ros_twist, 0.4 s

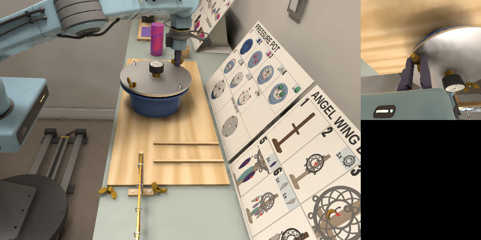R 657 120 137, 0 0 -100, 5 -100 0, 14. Base. Camera 565 -737 549, 11 79 -60, 99 -8 8

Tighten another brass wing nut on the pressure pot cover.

twist: {linear: {x: -0.004, y: 0.002, z: 0.001}, angular: {x: 0.00, y: 0.00, z: -0.69}}
gripper: {position: 0.001}
cmd_vel: {linear: {x: 0.000, y: 0.000}, angular: {z: 0.000}}
